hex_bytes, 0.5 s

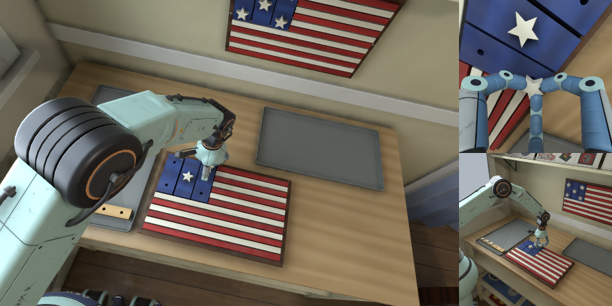R 13 765 350, -3 100 -3, 20 4 98, 18, tips 0 -21 133, 13 8 132, -11 8 132. Base. Camera 1647, 9 88 46, 99 -10 0

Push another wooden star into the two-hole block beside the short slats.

8057ED8167EE83C7E0FAA800800800800800800800800800800800800
